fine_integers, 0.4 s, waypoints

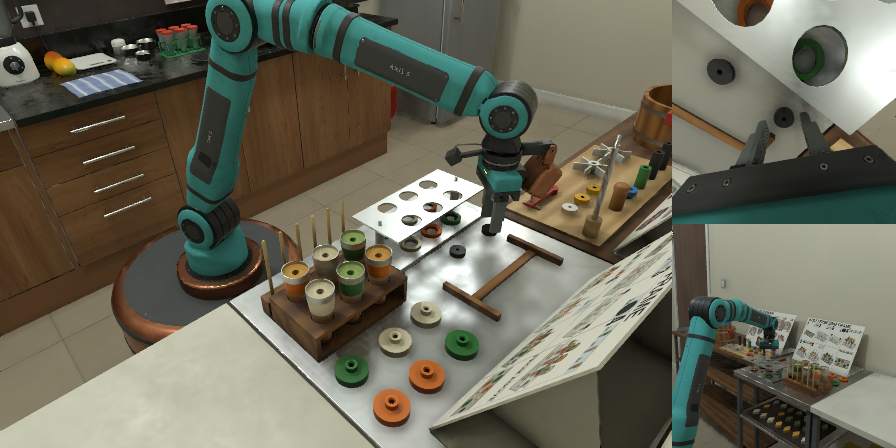R 828 55 36, 0 0 -100, -56 83 0, 44. Camera 997 -751 570, -46 69 -56, 85 52 -5
82809,5462,3617,9125,-30047,43,4393

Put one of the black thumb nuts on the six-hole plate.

82875,5439,1715,9144,-30122,60,4393
